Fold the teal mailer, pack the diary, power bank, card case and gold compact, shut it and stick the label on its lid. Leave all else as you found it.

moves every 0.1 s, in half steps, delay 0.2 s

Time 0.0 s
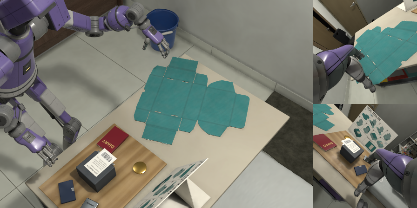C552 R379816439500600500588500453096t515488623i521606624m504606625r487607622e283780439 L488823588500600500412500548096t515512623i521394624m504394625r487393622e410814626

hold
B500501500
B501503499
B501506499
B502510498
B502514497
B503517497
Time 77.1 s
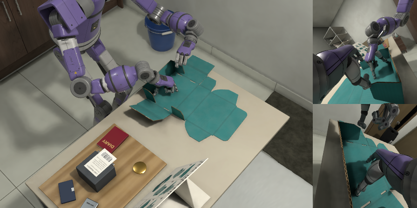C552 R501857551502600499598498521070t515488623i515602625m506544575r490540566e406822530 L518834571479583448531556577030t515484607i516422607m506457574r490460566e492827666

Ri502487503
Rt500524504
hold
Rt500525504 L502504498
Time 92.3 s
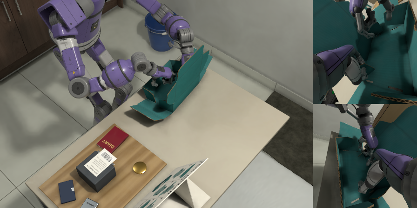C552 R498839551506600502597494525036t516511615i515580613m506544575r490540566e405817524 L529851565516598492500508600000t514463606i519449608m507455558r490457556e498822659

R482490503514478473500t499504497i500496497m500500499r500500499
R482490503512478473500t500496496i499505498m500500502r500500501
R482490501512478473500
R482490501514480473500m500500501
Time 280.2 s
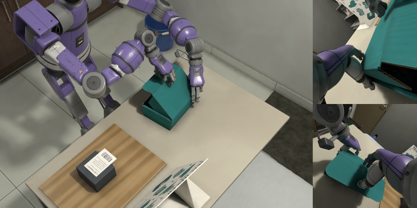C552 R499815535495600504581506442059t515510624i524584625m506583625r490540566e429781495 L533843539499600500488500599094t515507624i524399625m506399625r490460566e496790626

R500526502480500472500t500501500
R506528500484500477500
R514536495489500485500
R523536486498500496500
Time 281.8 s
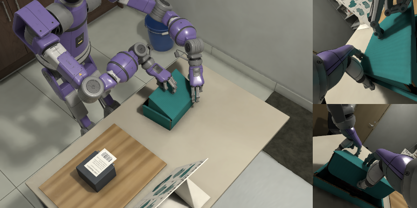C552 R501831534518598487579478443062t516509625i524585625m506587625r490540566e424788496 L533844539500600500487500599094t515507624i523399625m506399625r490460566e496791627

R487518509509500511500m500491499
R490514505514500519500t500507500i500495500m500494500r500501498 Li501501501
R494512502518500525500t500506500i500498500
R496512502520500526500t500495500i500503500m500501500r500500503
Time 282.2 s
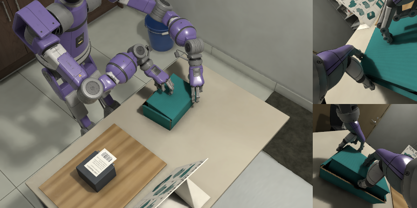C552 R498835536512599492580486442053t515514624i523581625m507583625r490540564e423791497 L533844539500600500488500599094t515507624i523399625m506399625r490460566e496791627

R498516502516500521500i500504500m500502501r500499503
R498516500509500513500i501504500 Li500501500
R498512500
Ri500501500 Li500502500
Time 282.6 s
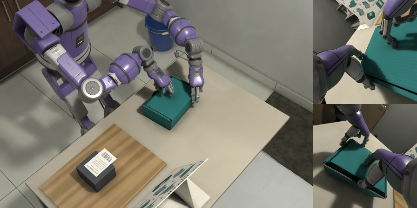C552 R497838537496600504581505441057t515511624i523583625m507584625r490540566e424791497 L533844539500600500488500599094t515507624i524398626m506399625r490460566e496791627

Rm499501501 Li501500499
Li501499498
R498502500t500504501i500497501m500498501 L500494502t500496500i501495499m500502500
R498464494t500510500i500491500m500492500e507480487 L502456502t500491500i500496499m500508500e513478509
R493424487500498500500t500512500i500488500m500488500e506464473 L506414500t500488500m500512500e521462510
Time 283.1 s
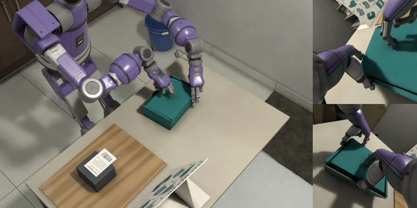C552 R497838537495600504581506441059t515510624i523584625m506584625r490540566e424791498 L533844539500600500487500599093t515507624i524400626m506399625r490460566e496791627

R479412468498490496500t500511500i500488500m500488500e484462451 L502406498498504500500t500488500m500512500
R459434445497482492500t500506499i500497499m500497499e454470431 L493424493494508500500t500488500m500512500
R448446426495478490500t500499500i500499500m500499500 L483444485488512501500t500487500m500512500
R441454419495474488500t500499500i500499500m500499500 L472462480484516501500t500487500m500512500
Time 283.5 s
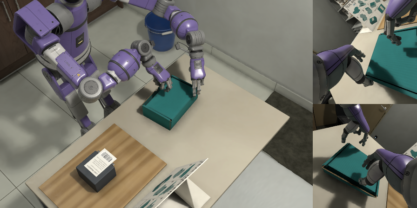C552 R494824533497600503584504445033t515523624i524570625m506571625r490540566e420784488 L533828539500600499489501599074t515493624i524396625m506412625r490460566e499784629

R439458417495474486500t501511498i499493499m500493499r500500499 L466476479484518501500t500489500m500512500
R439462419495476488500t500501500i500499500m500498500r500500501e386464431 L466482477482518501500t500491500m500511500
R435464421495478490500t500505499i500498499m500498499r500501500e381458441 L462486473482518501500t500494500m500505500
R431468419495480490500t499496501i501502501m500501501r500500501e370456452 L457488467482520501500t500499500m500503500
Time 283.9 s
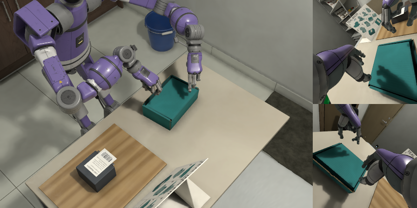C552 R483815517505600499591495460028t516526624i523568625m506569625r490540566e404780475 L528820535499599489500511599053t515479625i524396625m506426626r490460566e499784630

R427474420497484492500e365456467 L451490462482520503500t500502500
R427478422497488492500e366452481 L448494458480520506500t500497499i500503501m500504499r500500499
R424482424498490494500 L444500452480520506500t500500499i500502501m500501500r500500501
R422484426500494496500 L442504449483520507500t500498500i500506500
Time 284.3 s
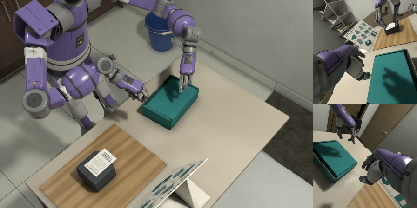C552 R469808500513599497596487474027t515526624i524569625m506568625r490540566e377770464 L519817528495597477513524596046t515475625i524396625m506432626r490460566e498787628

R422486426500496496500 L437506443483520507500i500509499
R422490424500496496500 L433508437483520507500i500509499
R424490424500496496500 L435510437483520507500i500509499r500500499
R423490422500498496500 L433512435481520508500i500512500
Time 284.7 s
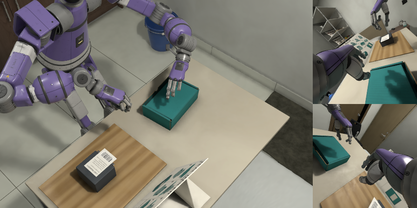C552 R452804483517598497596482480028t515525624i524569626m506568625r490540567e349759465 L506818516486592465526538589040t515474624i524405626m506434625r490460567e495793621

R421490420500498496500 L432514433481520508500i500513500
R419488420500496496500 L434514433483520507500i500513500
R419486420500496496500 L434514433483520507500i500512500
R428488428500498494500e459472537 L432514433483522507500t500499499i500499500m500501499
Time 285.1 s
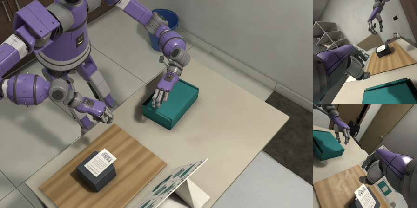C552 R433802465521598497596479483028t515525624i524569626m506568625r490540567e325744477 L489820499474585454537553576031t515473624i524421625m506433626r490460566e487801605

R456492457 L432510433483520507500t500493499i500499500m500503499r500500499
R485496485 L437506437483518507500t500501500i500505500m500499500r500500501
L461506461488512505500i500505500r500500501
L489500489i500505500
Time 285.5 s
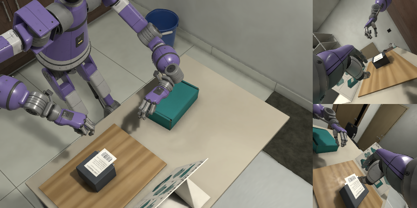C552 R421799453525597497596475484028t515525624i524569626m506568625r490540567e320740482 L474822485461577449545564562024t515469624i524426625m506435625r490460565e479803588

R502500502 Li500503500
hold
L500502500
hold
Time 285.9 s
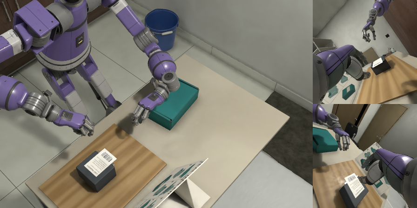C552 R421799453524597497596476484028t515525624i524569626m506568625r490540567e320740482 L471822482459574447546567558026t515473624i524433625m506433625r490460566e478803587

B500498499
B499492496
B499484492
B499477488
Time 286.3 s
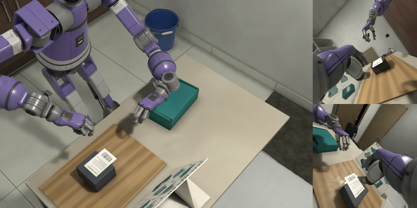C552 R421799452524597497596476484028t515525624i524569626m506568625r490540567e318740481 L470822481458574447546567558026t515473624i524433625m506433625r490460566e477803585

B499472486
B498470485
B498471486
B498476488
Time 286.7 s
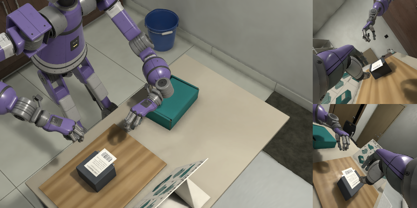C552 R409800443524597496595476480028t515525624i524569626m506568625r490540567e307740476 L460823470457574449548567556026t515473624i524433625m506433625r490460566e469803573

B499484492
B500492496
hold
hold
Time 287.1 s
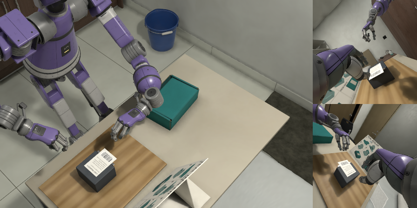C552 R398800435524597495594476477028t515525624i524569626m506568625r490540567e299740472 L449823461455575451550567555026t515473624i524433625m506433625r490460566e464803565

hold
hold
hold
hold
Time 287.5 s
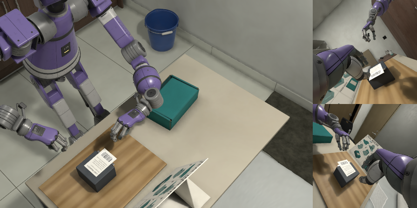C552 R399799436524597495594476477028t515525624i524569626m506568625r490540567e299740472 L450822461455574450550567555026t515473624i524433625m506433625r490460566e464803565

hold
L489542489493500507500
L476580478485502515500
L468578473485502515500
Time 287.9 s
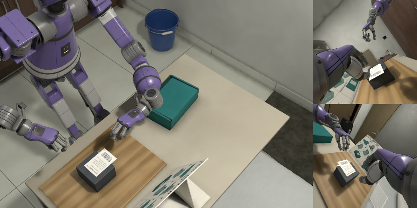C552 R399799436524597495594476477028t515525624i524569626m506568625r490540567e299740472 L449825460454572449549569553026t515473624i524433625m506433625r490460566e462804564

L467552471489500509500e470482448
L467532471e484476457
L471520470t500498500i500503500m500503500e487474461
L482510479t500496500i500505500m500505500e494482474
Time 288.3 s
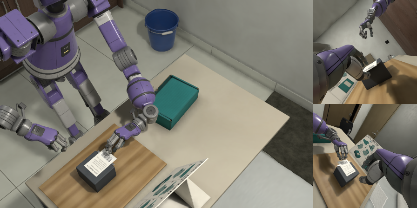C552 R398799436524597495594476477028t515525624i524569626m506568625r490540567e299740472 L442838454448564444543577547026t515473624i524433625m506433625r490460566e454801553

Li500505500m500505500e499492490
Lt500496500i500505500m500505500
Lt500497500i500505500m500505500
Lt500497500i500505500m500505500
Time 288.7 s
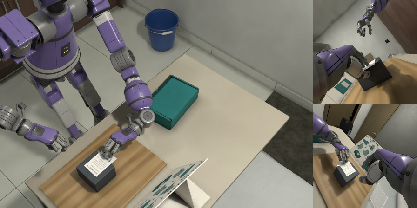C552 R398799436524597495594476477028t515525624i524569626m506568625r490540567e299740472 L440839451448564444544577547017t515470624i524438625m506438625r490460566e453799549

Lt500496500i500505500m500505500
Lt500496500i500506500m501500500
Lt500496500i500501499
Lt500499500i499502499m500502499
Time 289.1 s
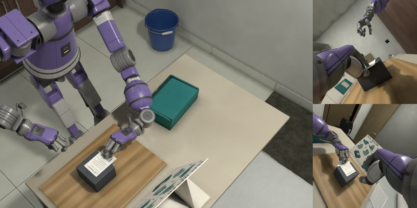C552 R398799436524597495594476477028t515525624i524569626m506568625r490540567e299740472 L440839451448564444544577547008t515466624i524444626m506443626r490460566e453798549

L500498500t500495498i499505498m499505498r500500498
L502486500t500494498i499506498r500500497
L504472500r500500497e522506522
L504460502i499504499m500502500r500500497e532502527
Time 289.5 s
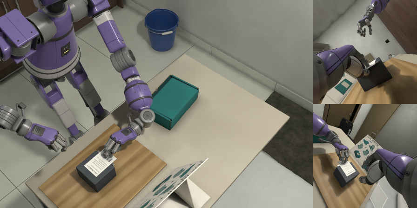C552 R398799436524597495594476477028t515525624i524569626m506568625r490540567e299740472 L440838451448564444544577547004t515464624i524445625m506444625r490460565e453799550

L506452503r500500497e533502529
L504446506m500502500r500500497e528502528
L502440506t500497499r500500497e528500528
L502426504m500502499r500499498e532490523
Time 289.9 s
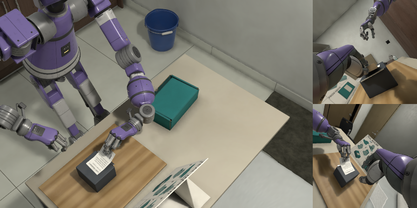C552 R399800436524597495594476477028t515525624i524569626m506568625r490540567e299740472 L441828452448565444544576547000t515461623i523449625m506447624r490460561e460800556

L502424504r500499498
L502448502m500502499
Lr500499499
hold
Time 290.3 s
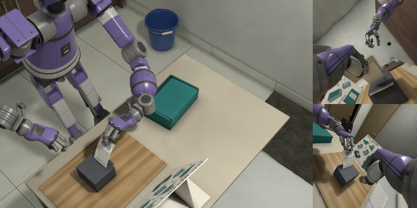C552 R399799436524597495594476477028t515525624i524569626m506568625r490540567e299740472 L441814453448565444544576547000t515461623i523449625m506448624r490459558e466798560

Lr500499499
L504500504500498500500
L524500528500486500500
L546500552500472500500m500502499
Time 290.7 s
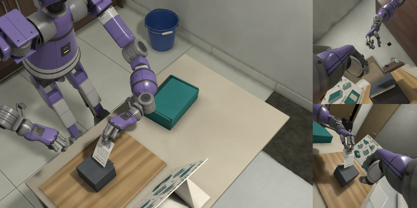C552 R399799436524597495594476477028t515525624i524569626m506568625r490540567e299740472 L441814453448564444544577547000t515461623i523449625m506448624r490458557e466798560

L560500565500468500500
L564498567498466500500e531514604
L559498563498466502500
R506500503500498500500 L558500566500466502500i500501500
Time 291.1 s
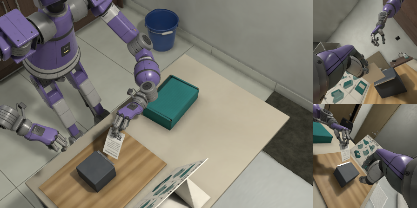C552 R399799436524597495594476477028t515525624i524569626m506568625r490540567e299740472 L454814465463565433532576556000t515461623i523448625m506448624r490458557e473802582

R540498523500488502500 L560498565500468500500
R578498544500478506500 L558500566500468500500m500502499
R594498550499474508500 L555502564500466500500
R592498549498472506500 L553500560500466500500
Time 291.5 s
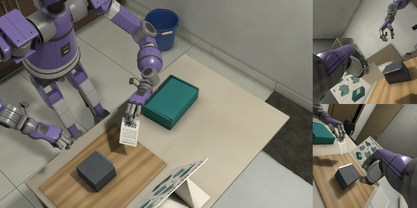C552 R404799439523597497596477483028t515525624i524569626m506568625r490540567e301742470 L465813477478564427519576562000t515461623i524448625m506448624r490458557e476802597

R595496552498472504500 L549500560500464500500
R595496552500474506500 L543500559498464500500e533434560
R597500554500474506500 L541502557498464500500m499503499e522444550
R599504554498474506500e607536461 L536504553500464500500e511460541
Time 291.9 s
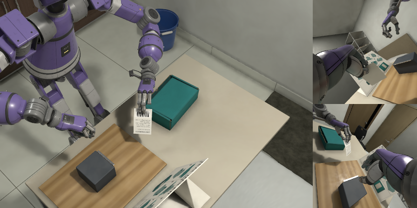C552 R427799452518598501598482505028t515525624i524569626m506568625r490540567e321754456 L478813492500564423500577564000t515461623i524448625m506448624r490458557e482791618

R597510552498476506500e612530469 L536506551502462500500m500502499e503472536
R596514550498478504500 L534504549502462500500
R594522550498480504500 L534504549500462500500
R594528549498480504500 L534504549500460500500
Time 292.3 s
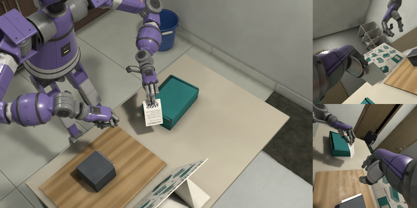C552 R448801463513599503596487523028t515525624i524569626m506568625r490540567e345762449 L487814503521564426482576562000t515461623i524448625m506449624r490458557e483784626

R592530547498484504500 L534502549500460498500
R592534547497486506500 L532504548500462498500
R594536547497486506500e610512523 L534502549500462500500
R596534546496484504500e609508531 L536502549500462500500
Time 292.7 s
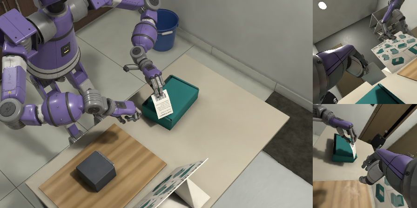C552 R468807474508600503593492536028t515525624i524569626m506568625r490540567e369767451 L495815515542564436465577554000t515461623i524448625m506449624r490458557e481784631

R594534547496486504500e608508541 L534500549500462500500
R586532545496488504500 L530500546500464500500
R555520530498492502500 L518500529500476500500
R519508509 L507500507
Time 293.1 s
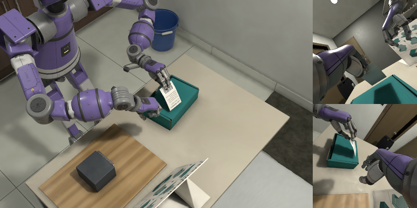C552 R485814483503600502589496545028t515525624i524569626m506568625r490540567e387769457 L502815525556564447453577544000t515461623i524448625m506449624r490458557e479784632

hold
hold
R500500500
hold
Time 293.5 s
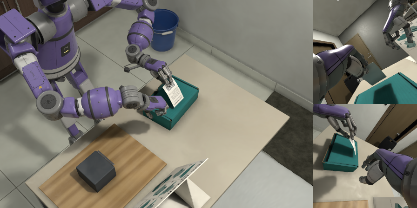C552 R490816485503600502588497547028t515525624i524569626m506568625r490540567e395769461 L503815527559564452450577540000t515461623i524448625m506449624r490458557e479785632

R502500500
L500500500
R502498500
hold
hold
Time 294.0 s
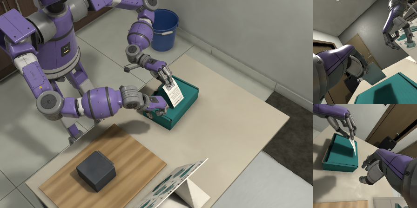C552 R490816485503600502588497547028t515525624i524569626m506568625r490540567e395769461 L503815527559564452450577540000t515461623i524448625m506449624r490458557e479785632

hold
R527512536 L496524494500494500500
R554526572 L489546491500490500500
R565532589 L480554502
R561528585e563506557 L475546516500498500500
